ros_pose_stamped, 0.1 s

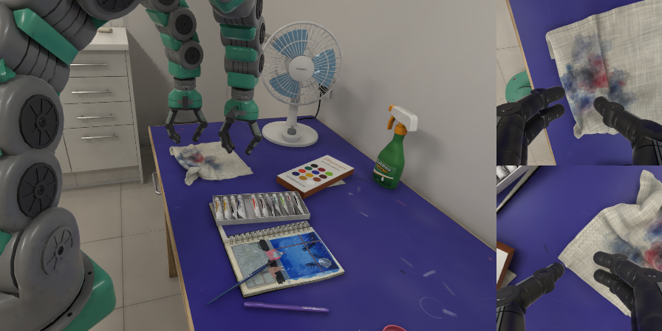R 642 -124 84, 0 0 -100, -33 94 0, 33, tips 0 -26 145, 12 24 147, -12 25 147. L 589 34 84, -1 -1 -100, 72 -69 0, 33, tips 0 25 146, 12 -24 147, -12 -24 147. Camera -11 -615 498, 71 50 -50, 60 -80 7
right_pose: {position: {x: 0.6423, y: -0.1240, z: 0.0843}, orientation: {x: -0.168, y: 0.986, z: -0.002, w: 0.001}}
right_gripper: {position: 0.0333}
right_thumb: {thumb_x: 0.0000, thumb_y: -0.0260, thumb_z: 0.1450}
right_index: {index_x: 0.0115, index_y: 0.0243, index_z: 0.1469}
right_middle: {middle_x: -0.0115, middle_y: 0.0245, middle_z: 0.1466}
left_pose: {position: {x: 0.5889, y: 0.0336, z: 0.0837}, orientation: {x: 0.920, y: 0.393, z: -0.006, w: 0.002}}
left_gripper: {position: 0.0327}
left_thumb: {thumb_x: 0.0000, thumb_y: 0.0254, thumb_z: 0.1455}
left_index: {index_x: 0.0115, index_y: -0.0244, index_z: 0.1466}
left_middle: {middle_x: -0.0115, middle_y: -0.0244, middle_z: 0.1465}

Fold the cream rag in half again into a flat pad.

right_pose: {position: {x: 0.6232, y: -0.1065, z: 0.0843}, orientation: {x: -0.311, y: 0.950, z: -0.001, w: 0.001}}
right_gripper: {position: 0.0334}
right_thumb: {thumb_x: 0.0000, thumb_y: -0.0261, thumb_z: 0.1450}
right_index: {index_x: 0.0115, index_y: 0.0250, index_z: 0.1467}
right_middle: {middle_x: -0.0115, middle_y: 0.0240, middle_z: 0.1466}
left_pose: {position: {x: 0.6205, y: 0.0530, z: 0.0817}, orientation: {x: 0.890, y: 0.456, z: 0.001, w: 0.002}}
left_gripper: {position: 0.0328}
left_thumb: {thumb_x: 0.0000, thumb_y: 0.0255, thumb_z: 0.1455}
left_index: {index_x: 0.0115, index_y: -0.0243, index_z: 0.1466}
